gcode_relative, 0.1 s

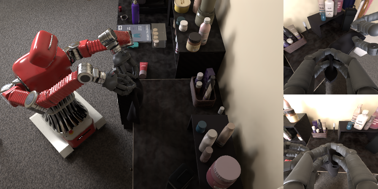R 719 181 328, 57 63 -52, 75 -67 0, 0, tips 18 -4 147, 18 5 148, -18 10 145, -18 -11 146. L 657 255 288, 77 -2 -63, -3 -100 0, 0, tips 19 4 147, 18 -6 148, -18 -8 145, -18 10 146. Camera 1248 -284 1300, -39 40 -83, 72 70 0

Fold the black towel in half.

T1 G91 G1 X6.0 Y-1.4 Z-0.5 A0.7 B-0.4 C0.0 S0.0
T2 G91 G1 X5.9 Y-1.6 Z-0.2
